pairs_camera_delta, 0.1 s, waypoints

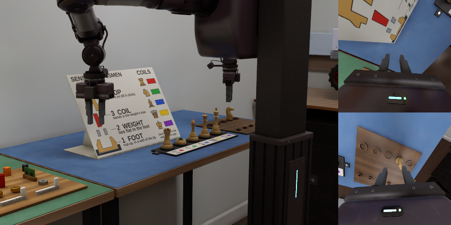R 265 -62 2166, 0 98 18, 23 -17 96, 42. L -232 26 1550, 0 98 18, 96 5 -29, 28. Base. Camera 429, 0 -98 -18

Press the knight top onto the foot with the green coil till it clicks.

R: position x=+6 y=+6 z=+21 rotation rx=+0.0 ry=+5.8 rz=+1.1 | L: position x=+0 y=+0 z=+0 rotation rx=+0.1 ry=+0.0 rz=+0.0 | base forward=+0 left=+0 turn_left=+0.0
